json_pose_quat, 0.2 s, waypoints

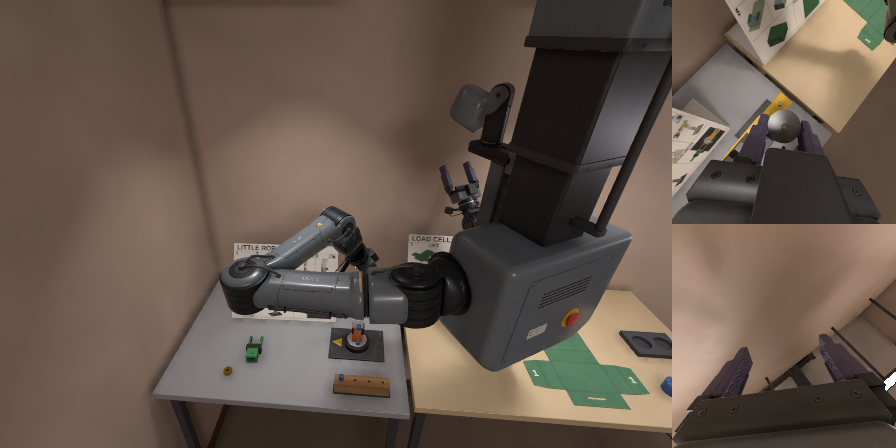R 502 -247 600, 68 -1 73, 0 100 0, 94. L 353 137 333, 1 -51 -86, -100 -4 1, 43. Base. Camera -361 591 1017, 79 -35 -50, -40 -92 1
{"right": {"position": [0.502, -0.247, 0.600], "rotation": [0.931, 0.003, 0.366, 0.000], "gripper": 0.094}, "left": {"position": [0.353, 0.137, 0.333], "rotation": [0.187, 0.697, -0.666, 0.189], "gripper": 0.043}, "base": [0.000, 0.000, 0.000]}

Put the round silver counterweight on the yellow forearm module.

{"right": {"rotation": [0.929, 0.000, 0.369, -0.002]}, "left": {"position": [0.360, 0.104, 0.324], "rotation": [0.188, 0.697, -0.666, 0.190], "gripper": 0.034}}
